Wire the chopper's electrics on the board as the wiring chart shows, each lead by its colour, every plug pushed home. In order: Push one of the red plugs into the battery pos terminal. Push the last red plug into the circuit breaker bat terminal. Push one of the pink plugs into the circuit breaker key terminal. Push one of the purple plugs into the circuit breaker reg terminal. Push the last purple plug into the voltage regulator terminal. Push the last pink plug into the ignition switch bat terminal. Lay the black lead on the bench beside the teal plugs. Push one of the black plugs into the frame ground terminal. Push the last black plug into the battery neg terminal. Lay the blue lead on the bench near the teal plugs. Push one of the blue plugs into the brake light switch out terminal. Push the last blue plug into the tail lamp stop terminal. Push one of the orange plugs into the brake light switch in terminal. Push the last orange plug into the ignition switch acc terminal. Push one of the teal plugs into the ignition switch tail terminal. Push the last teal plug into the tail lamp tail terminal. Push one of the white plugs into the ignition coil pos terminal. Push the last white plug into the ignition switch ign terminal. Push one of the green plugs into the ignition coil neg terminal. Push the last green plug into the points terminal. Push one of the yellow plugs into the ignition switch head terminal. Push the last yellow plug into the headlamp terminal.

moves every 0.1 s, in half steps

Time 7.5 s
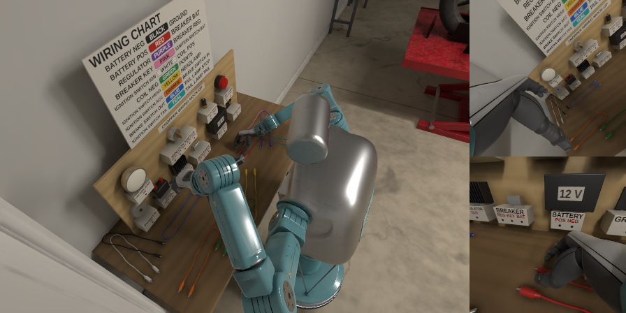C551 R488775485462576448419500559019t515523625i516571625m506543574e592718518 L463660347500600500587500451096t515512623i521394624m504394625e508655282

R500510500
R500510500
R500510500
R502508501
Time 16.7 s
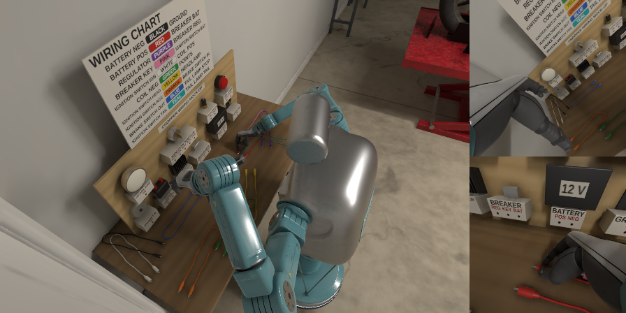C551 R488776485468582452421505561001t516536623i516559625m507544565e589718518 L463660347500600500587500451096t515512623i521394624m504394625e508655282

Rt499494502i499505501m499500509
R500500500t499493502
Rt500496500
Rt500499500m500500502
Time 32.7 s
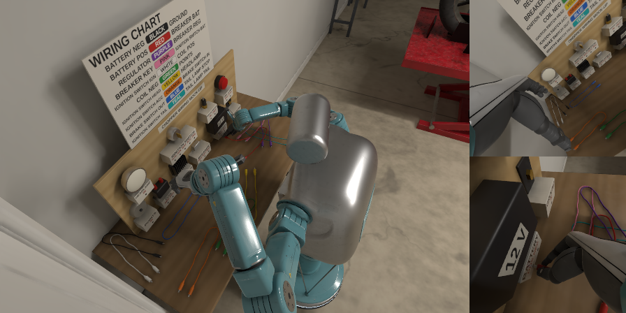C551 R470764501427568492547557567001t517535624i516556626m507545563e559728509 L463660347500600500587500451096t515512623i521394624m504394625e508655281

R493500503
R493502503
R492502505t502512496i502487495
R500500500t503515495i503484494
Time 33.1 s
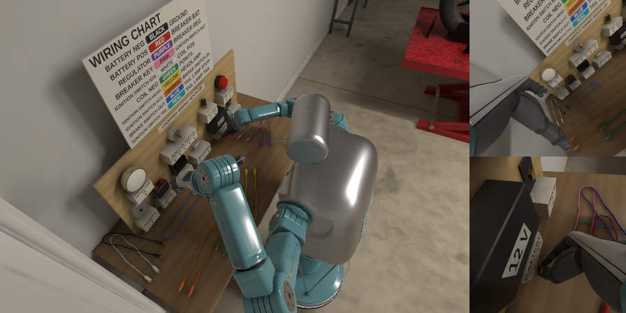C551 R469765502427568492547557567001t516535624i516556626m507545563e559728509 L463660347500600500587500451096t515512623i521394624m504394625e508655281

Rt504516495i503483493
hold
hold
hold
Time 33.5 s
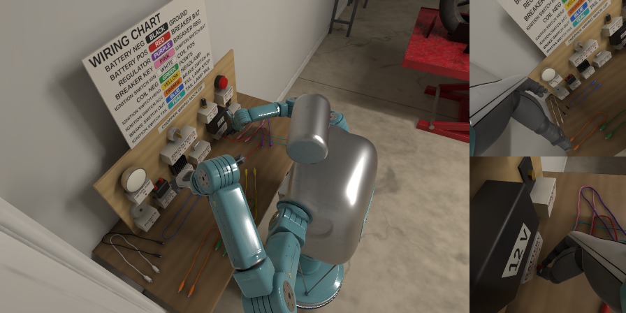C551 R469764501427568492547557567001t517535625i516555626m507545563e559728509 L463660347500600500587500451096t515512623i521394624m504394625e508655281

hold
Rt501514496i502487496m500500499
Rt501512496i502489496
R497500501i502488496
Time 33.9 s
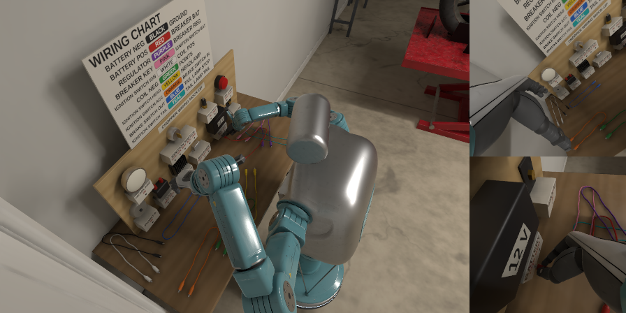C551 R469764501427568492547557567001t517535625i516555626m507545562e559728509 L463660347500600500587500451096t515512623i521394624m504394625e508655281

R496500502
R496500502
R493500503t503514496i503485495
Rt503516495i503483493
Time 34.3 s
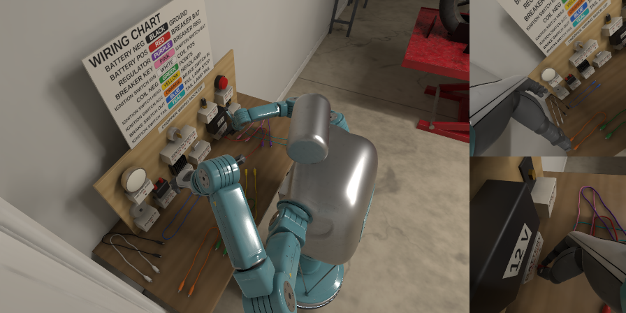C551 R469765502428568492547557567000t516535624i517556626m507545562e559727509 L463660347500600500587500451096t515512623i521394624m504394625e508655281

R493498503t503518494i503480492
R491498504t504520492i504478490
R490500505t504522491i503476488
R489500503t505523491i503475488
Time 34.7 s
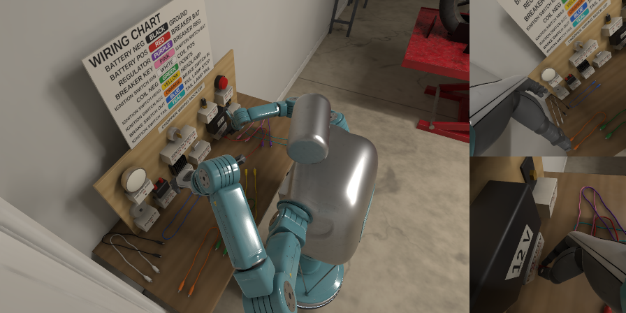C551 R468764502428569492547557567000t515536624i516555626m507545562e558727509 L463660347500600500587500451096t515512623i521394624m504394625e508655282

R489502503t506523491
R488500504
R497502501500500500500
R498502499
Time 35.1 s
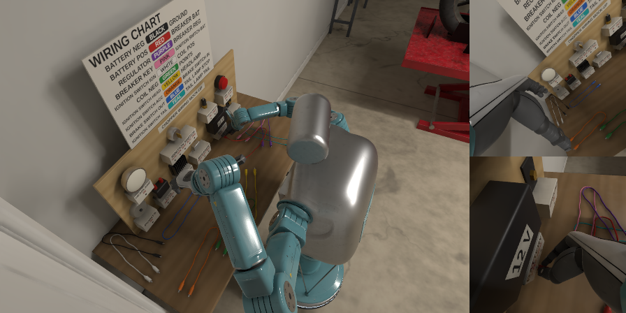C551 R468764502428569492547557567000t515535624i516555626m507545562e558727509 L463660347500600500587500451096t515512623i521394624m504394625e508655281

hold
hold
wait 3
R494500501499500502500t507529487i506471485
Rt507530486i506470484
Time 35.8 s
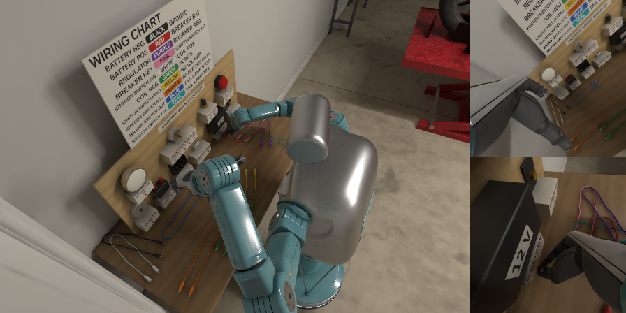C551 R468764502427568492547558567000t515536624i516555626m507545562e558727509 L463660347500600500587500451096t515512623i521394624m504394625e508655281

R493500503
hold
R494504499t501524489
hold
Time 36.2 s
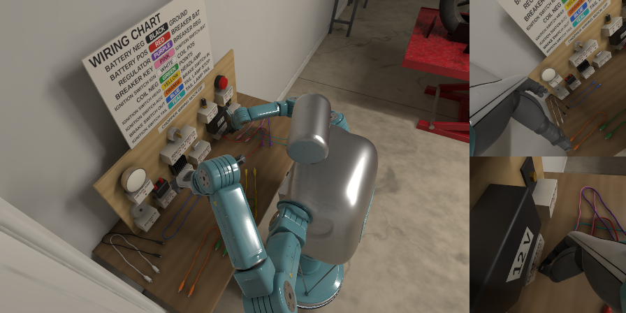C551 R468764503427568492547558567000t518541623i517550624m507545562e559727509 L463660347500600500587500451096t515512623i521394624m504394625e508655281

hold
Rt501524488i505474485
hold
hold
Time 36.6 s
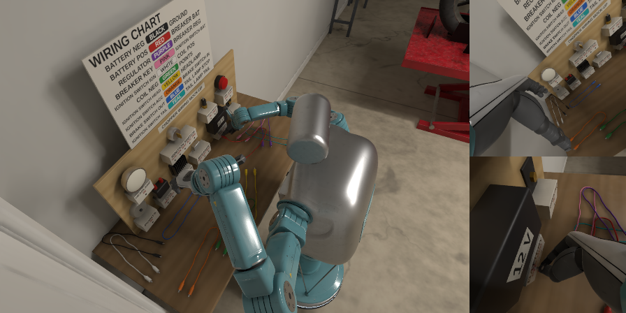C551 R468764503427568492547558567000t517541623i517550624m507545562e559727509 L463660347500600500587500451096t515512623i521394624m504394625e508655281

hold
hold
R494504499
hold
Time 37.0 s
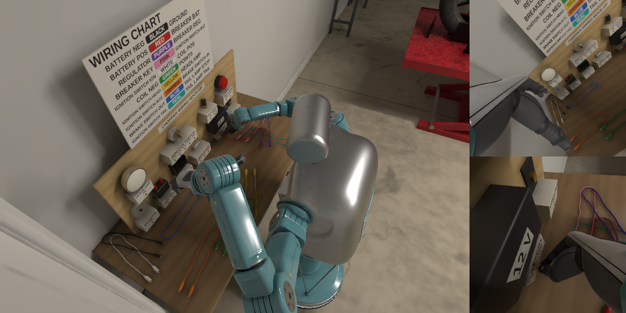C551 R468764503427568492547558567000t517541623i517550624m507545562e559727509 L463660347500600500587500451096t515512623i521394624m504394625e508655281

R493502500
R493502503
hold
hold
hold
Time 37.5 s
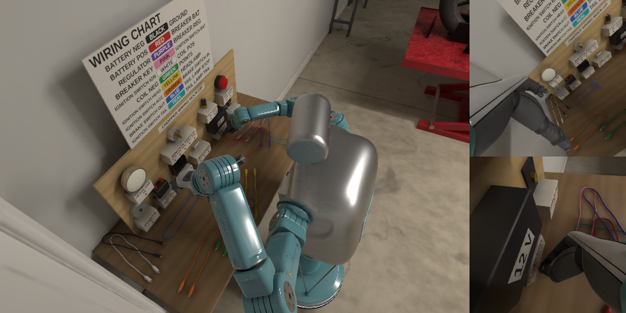C551 R468764503427568492547558567000t516541623i517550624m507545562e558727509 L463660347500600500587500451096t515512623i521394624m504394625e508655281

hold
hold
hold
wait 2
R493502503
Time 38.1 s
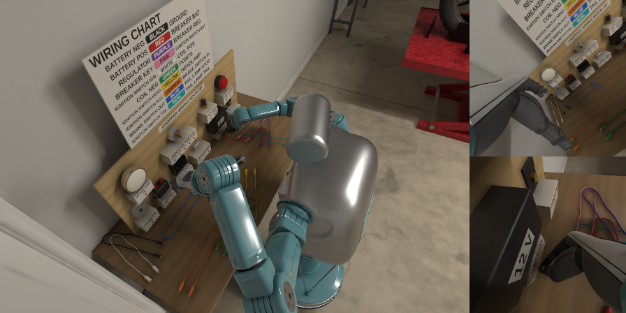C551 R468763503427568492547558567000t516541623i517550624m507545562e558727509 L463660347500600500587500451096t515512623i521394624m504394625e508655281

hold
R492502502
Rt504520491i504480489m500500501
Rt504515494i503485492
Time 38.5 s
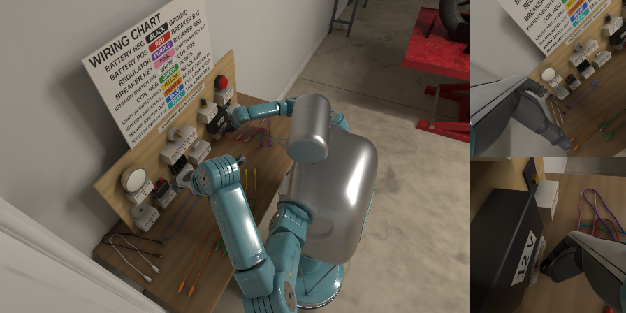C551 R468763504427568492547558567000t514542622i518548624m507545562e558727509 L463660347500600500587500451096t515512623i521394624m504394625e508654281

Rt503510496i502489495m500499502
Rt502505499i501494498m500499503
Rt502500500i500499500m500499504
Rm500499504
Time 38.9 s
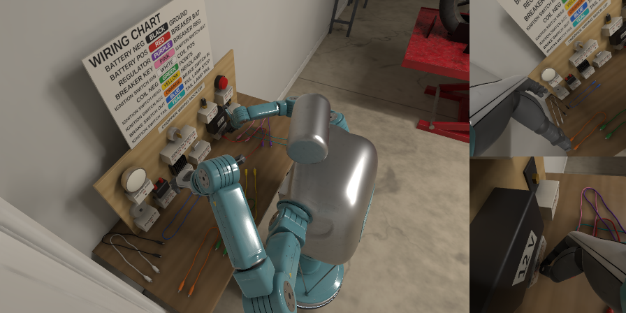C551 R467763504427568492547558567000t515541623i517550624m507544566e558727509 L463660347500600500587500451096t515512623i521394624m504394625e508655281

Rm500500503
Rm500500503
R500500500
hold
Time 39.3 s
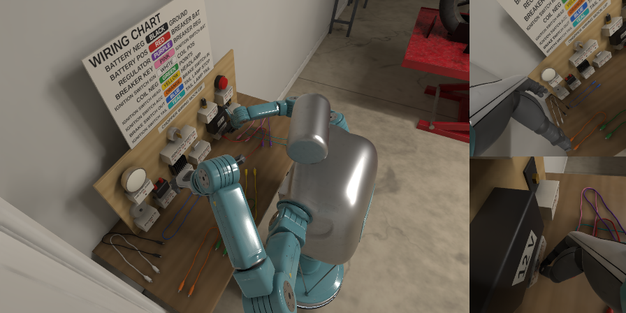C551 R467763504427568492547558567000t515540623i517550624m507544570e558727509 L463660347500600500587500451096t515512623i521394624m504394625e508655281

Ri500497499
hold
Rt501502500
Rt501499500i500501500m500500501
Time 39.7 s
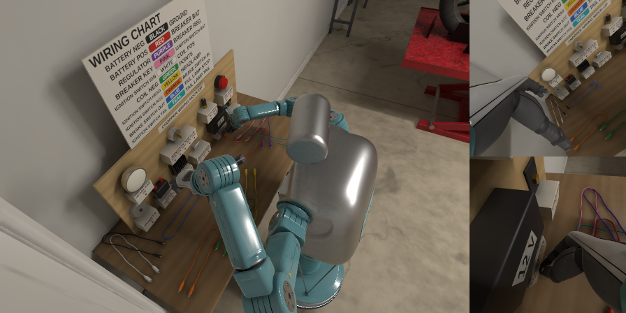C551 R467763504427568492547558567000t515540623i517549624m507544570e558727509 L463660347500600500587500451096t515512623i521394624m504394625e508655281

Rt500493501i499510501m499500503
Rt500487501i498517501m499500504
Rt500488501i499516501
Ri499510500
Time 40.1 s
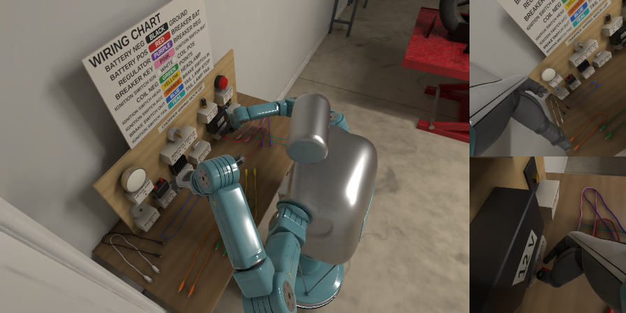C551 R467763504427568492547558567011t515528624i516566626m506544574e558727509 L463660347500600500587500451096t515512623i521394624m504394625e508655281

Rt500496500
Rt500497500
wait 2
Rt501499501
R502502497
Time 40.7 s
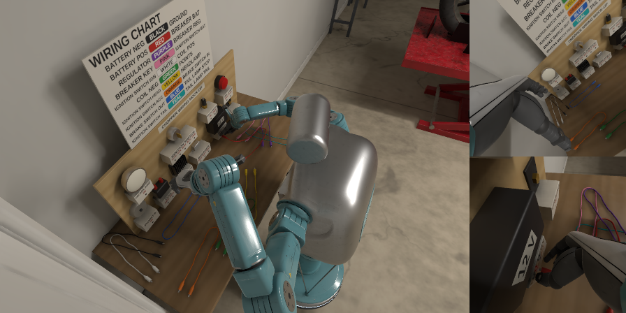C551 R467763504427568492547558567016t515525624i515568625m506544574e558727509 L463660347500600500587500451096t515512623i521394624m504394625e508655281

R505504492
R505504492
R509502494t500501499
R509500496
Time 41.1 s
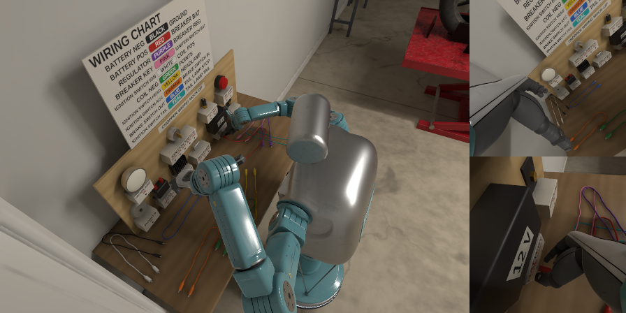C551 R469764502427568492547558567016t515525625i515568625m506544574e559727509 L463660347500600500587500451096t515512623i521394624m504394625e508655281

R509500496t500501500
hold
hold
hold
R498502499
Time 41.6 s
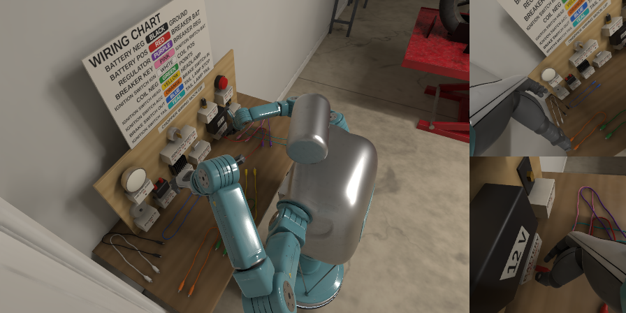C551 R470764502427568492547558567015t515526625i515568625m506544574e560727510 L463660347500600500587500451096t515512623i521394624m504394625e508655281

R497504498
R495504497
R495504497
R496506495
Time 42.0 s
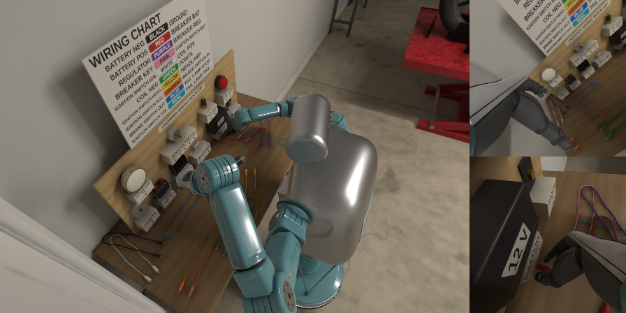C551 R469765501427568492547558567015t515526625i515568625m506544574e559728509 L463660347500600500587500451096t515512623i521394624m504394625e508655281

R498506496
R499504497
hold
R500502500
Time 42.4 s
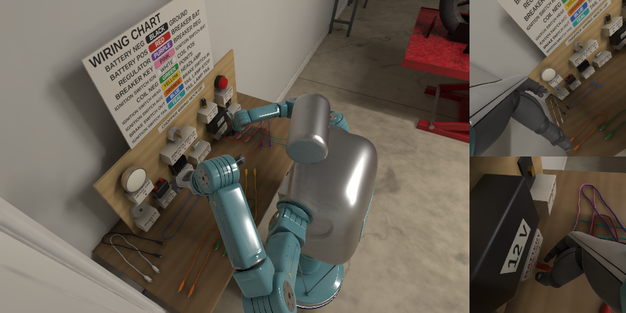C551 R469765501427568492547558567015t515526625i515568625m506544574e559728509 L463660347500600500587500451096t515512623i521394624m504394625e508655281

hold
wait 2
Rt500506500i500496500
hold
Rt500506500i500496500
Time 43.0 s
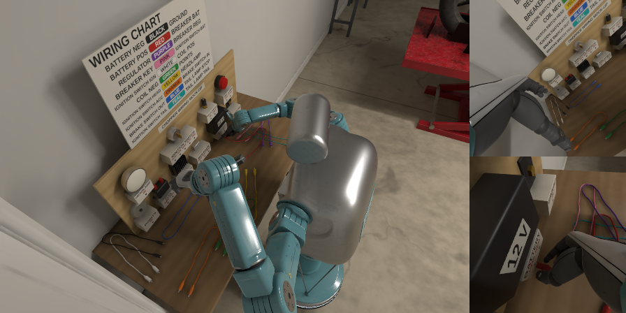C551 R469766501427568492547558567010t516530625i515565625m506544574e559728509 L463660347500600500587500451096t515512623i521394624m504394625e508655281

Rt500505500i500495500
Rt499505500
Rt499505500i500495500
Rt500500499i501495500
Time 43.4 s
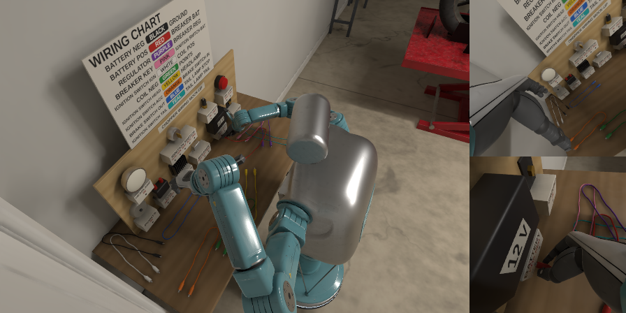C551 R469765501427568492546558567003t515535625i516560626m506544574e559728509 L463660347500600500587500451096t515512623i521394624m504394625e508655281

R500500500i500497500
Rt501511497i501492497m500500499
Rt502520494i503485494m500500497
Rt502526490i504479490
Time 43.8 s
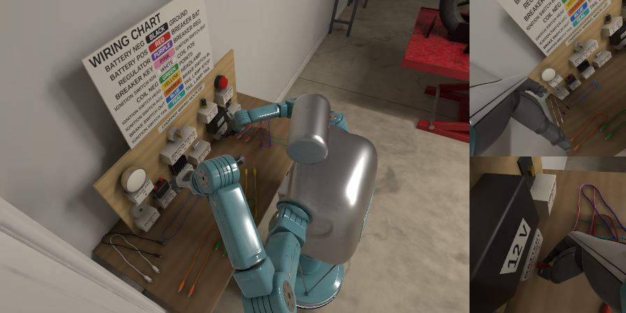C551 R468766501427568492547558567000t515536624i516558625m506544573e559728509 L463660347500600500587500451096t515512623i521394624m504394625e508655281

Rm500500497
Ri503478490m500500497
Rt503522491m501500497
Rm501500497
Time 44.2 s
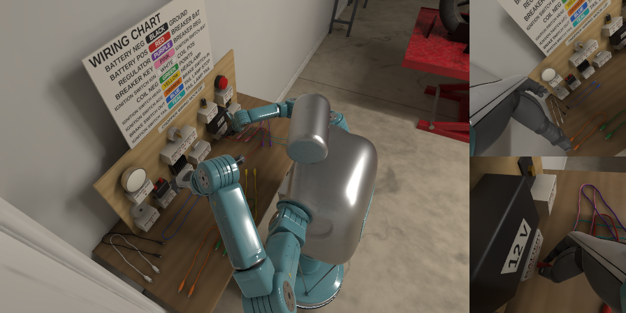C551 R468765501427568492547558567000t514538624i516558625m506544569e558728509 L463660347500600500587500451096t515512623i521394624m504394625e508655281

hold
Rm500500497
hold
Rm500500497
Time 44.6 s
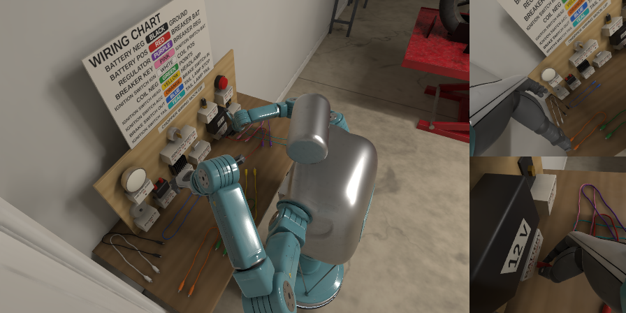C551 R468765501427568492546558567000t515538624i516558625m507544566e559728509 L463660347500600500587500451096t515512623i521394624m504394625e508655281

R500500500
R497500501m500501498
R496500502
R495500504
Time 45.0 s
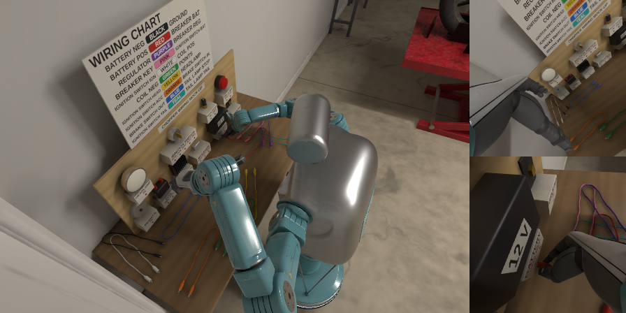C551 R468766501427568492547558567000t514538624i516558625m507545563e558728509 L463660347500600500587500451096t515512623i521394624m504394625e508655281

R495500504
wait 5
Rt506522491
R493500503
R492500505
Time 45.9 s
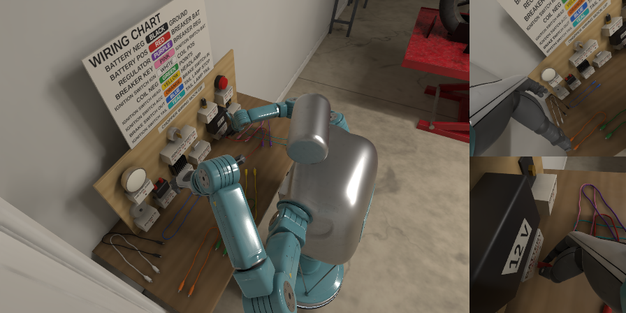C551 R468766501427568492547558567000t514538624i516558625m507545563e558728508 L463660347500600500587500451096t515512623i521394624m504394625e508655281

R491498506
R491498506
hold
hold
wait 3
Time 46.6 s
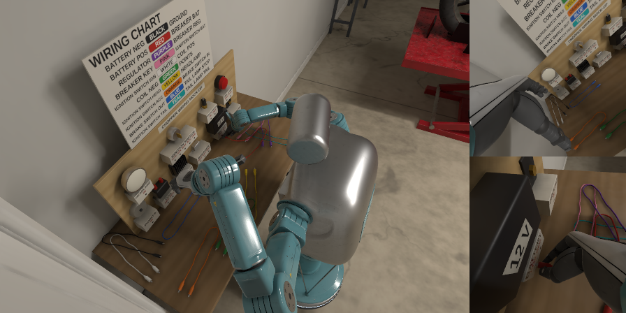C551 R468766501428569492547558567000t513538624i516558625m507545563e558728508 L463660347500600500587500451096t515512623i521394624m504394625e508655281

R491498506
R489498507
Rt508522491
R486498508
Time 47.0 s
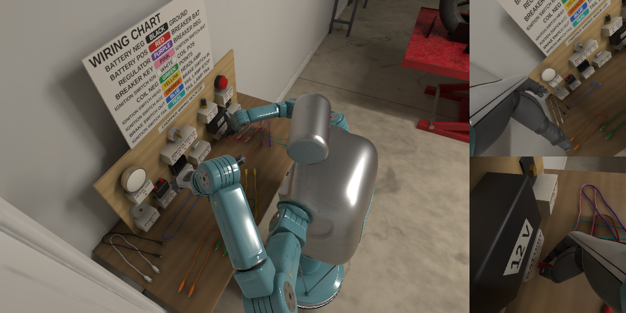C551 R468766501428569491547558567000t513538624i516558625m507545563e558728508 L463660347500600500587500451096t515512623i521394624m504394625e508655281

hold
hold
hold
hold
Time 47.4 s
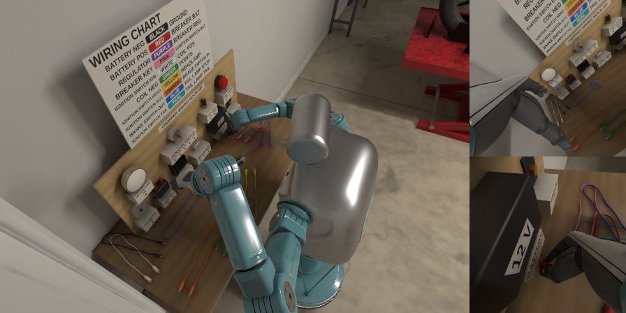C551 R468766501428569491547558567000t512538624i516558625m507545563e557728508 L463660347500600500587500451096t515512623i521394624m504394625e508655281

hold
Rt510521492
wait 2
R488498509
R486498510
R485498509
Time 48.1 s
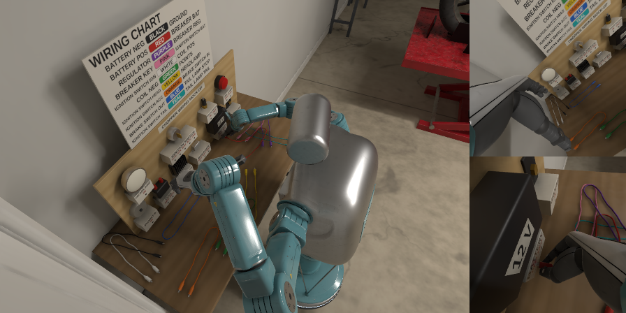C551 R467766501428569491547558567000t512538624i516558625m507545563e557728508 L463660347500600500587500451096t515512623i521394624m504394625e508655281

R484496511t511522492
hold
hold
Rt505522491
hold
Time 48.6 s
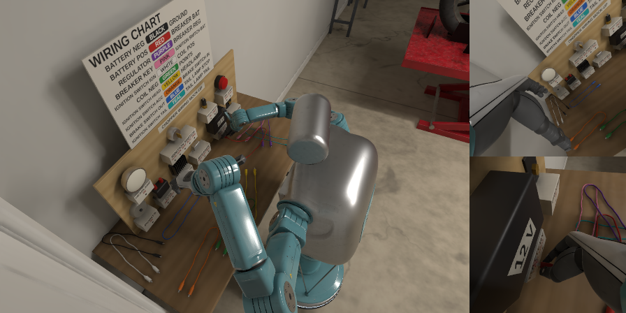C551 R467766501428569491547558567000t511539624i516558625m507545563e557728508 L463660347500600500587500451096t515512623i521394624m504394625e508655281

hold
R489496510
hold
Rt509521492
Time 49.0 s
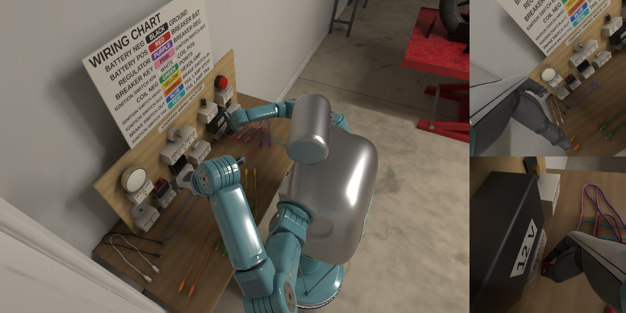C551 R466766502428569491547558567000t509539623i516558625m507545563e557728508 L463660347500600500587500451096t515512623i521394624m504394625e508655281

hold
hold
R493496507
R497494505t511521491i504479491
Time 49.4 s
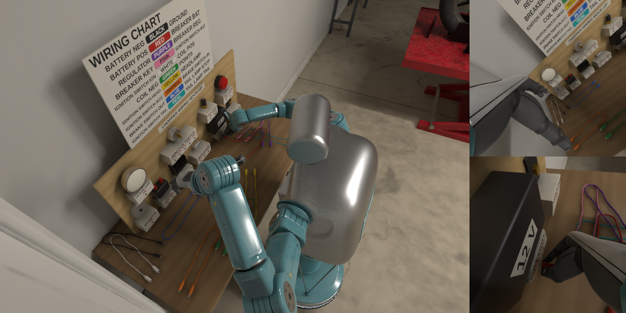C551 R466766502428569491547558567000t509540623i516558625m507545563e557728508 L463660347500600500587500451096t515512623i521394624m504394625e508655281

R500494504
R501496503
R502496501
R503496502
